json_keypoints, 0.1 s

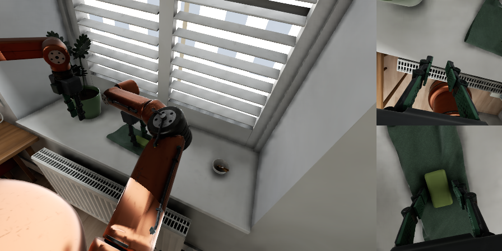R 764 60 38, -1 -17 -98, -100 8 0, 60. L 660 307 163, 0 0 -100, 0 -100 0, 33. Camera 248 -325 693, 73 21 -65, 38 -92 13
{"right": {"points": [766.0, 81.0, 155.8, 804.0, 57.0, 37.6, 724.7, 63.6, 37.6]}, "left": {"points": [660.5, 306.7, 282.9, 660.3, 280.7, 162.8, 660.4, 333.4, 163.0]}}

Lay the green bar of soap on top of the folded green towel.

{"right": {"points": [765.5, 80.1, 159.1, 808.5, 55.7, 40.9, 719.2, 63.1, 40.8]}, "left": {"points": [660.4, 306.8, 282.9, 660.2, 280.8, 162.9, 660.4, 333.5, 163.0]}}
